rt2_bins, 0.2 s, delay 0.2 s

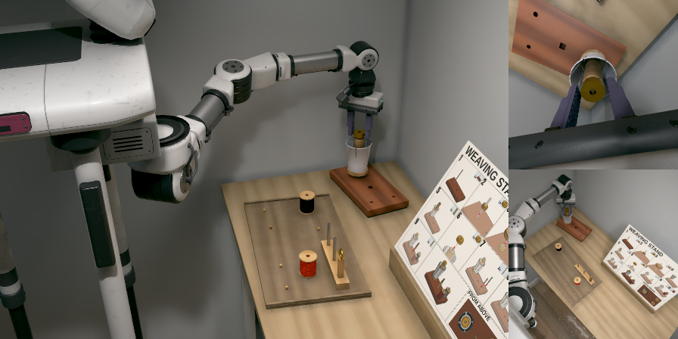R 802 354 1002, 0 0 -100, -74 67 0, 38. Base. Camera 208 -1185 1857, 16 85 -51, 98 -21 -4

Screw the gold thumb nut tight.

0 128 128 128 128 128 128 179 128 128 128
